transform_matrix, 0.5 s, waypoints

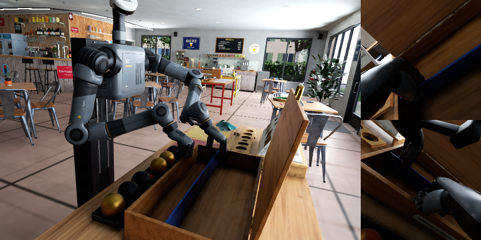R 443 -155 87, 1 2 -100, 99 -12 1, 0, tips 37 65 101, 25 43 63, 6 40 65, -13 37 60. L 560 -62 84, 0 -5 -100, -99 12 0, 0, tips 16 -39 122, 24 -55 124, 6 -55 123, -13 -55 121. Base. Camera 659 -1013 495, -26 93 -26, 96 29 6
right matrix: 0.123 0.992 0.015 0.443 0.992 -0.123 0.020 -0.155 0.022 0.012 -1.000 0.087; gripper: 0.000; thumb: 0.037 0.065 0.101; index: 0.025 0.043 0.063; middle: 0.006 0.040 0.065; ring: -0.013 0.037 0.060
left matrix: -0.119 -0.993 -0.004 0.560 -0.991 0.119 -0.055 -0.062 0.055 -0.002 -0.998 0.084; gripper: 0.000; thumb: 0.016 -0.039 0.122; index: 0.024 -0.055 0.124; middle: 0.006 -0.055 0.123; ring: -0.013 -0.055 0.121
base: 0.000 0.000 0.000

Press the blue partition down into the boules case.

right matrix: 0.123 0.992 -0.002 0.442 0.992 -0.123 0.004 -0.156 0.004 -0.002 -1.000 0.075; thumb: 0.034 0.065 0.103; index: 0.025 0.042 0.064; middle: 0.006 0.040 0.064; ring: -0.013 0.038 0.060
left matrix: -0.117 -0.993 -0.008 0.562 -0.992 0.118 -0.053 -0.062 0.054 0.002 -0.999 0.087; thumb: 0.021 -0.072 0.105; index: 0.022 -0.035 0.114; middle: 0.006 -0.046 0.119; ring: -0.013 -0.050 0.119
base: 0.000 0.000 0.001
